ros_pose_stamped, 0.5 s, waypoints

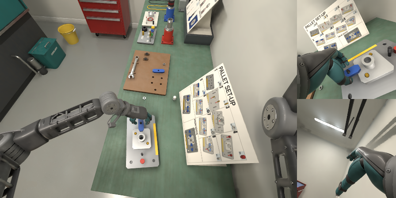R 604 -151 1692, 90 23 -37, 38 -1 92, 96, tips 15 -12 123, 21 106 124, 4 106 125, -13 107 122. L 444 71 965, -5 -5 -100, -22 98 -4, 41, tips 15 -19 125, 24 -75 126, 7 -75 125, -10 -40 65. Base. Head 6 60. Camera 226 7 1597, 49 5 -87, 11 -99 0
right_pose: {position: {x: 0.6044, y: -0.1511, z: 1.6921}, orientation: {x: 0.541, y: 0.626, z: 0.461, w: 0.321}}
right_gripper: {position: 0.0960}
right_thumb: {thumb_x: 0.0149, thumb_y: -0.0120, thumb_z: 0.1231}
right_index: {index_x: 0.0211, index_y: 0.1057, index_z: 0.1242}
right_middle: {middle_x: 0.0040, middle_y: 0.1064, middle_z: 0.1253}
right_ring: {ring_x: -0.0125, ring_y: 0.1067, ring_z: 0.1216}
left_pose: {position: {x: 0.4435, y: 0.0707, z: 0.9650}, orientation: {x: 0.108, y: -0.994, z: 0.025, w: 0.026}}
left_gripper: {position: 0.0412}
left_thumb: {thumb_x: 0.0147, thumb_y: -0.0187, thumb_z: 0.1246}
left_index: {index_x: 0.0241, index_y: -0.0751, index_z: 0.1255}
left_middle: {middle_x: 0.0066, middle_y: -0.0747, middle_z: 0.1254}
left_ring: {ring_x: -0.0100, ring_y: -0.0403, ring_z: 0.0653}
base: {forward: 0.0000, left: 0.0000, turn_left: 0.000}
head: {pan: 0.110, tilt: 1.050}

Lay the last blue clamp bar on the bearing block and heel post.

right_index: {index_x: 0.0211, index_y: 0.1056, index_z: 0.1243}
right_ring: {ring_x: -0.0126, ring_y: 0.1067, ring_z: 0.1216}
left_pose: {position: {x: 0.4813, y: 0.0643, z: 1.0037}, orientation: {x: 0.216, y: -0.976, z: 0.025, w: 0.023}}
left_gripper: {position: 0.0382}
left_thumb: {thumb_x: 0.0147, thumb_y: -0.0207, thumb_z: 0.1246}
left_index: {index_x: 0.0241, index_y: -0.0740, index_z: 0.1254}
left_middle: {middle_x: 0.0066, middle_y: -0.0745, middle_z: 0.1254}
left_ring: {ring_x: -0.0100, ring_y: -0.0402, ring_z: 0.0658}
base: {forward: 0.0002, left: 0.0000, turn_left: 0.000}
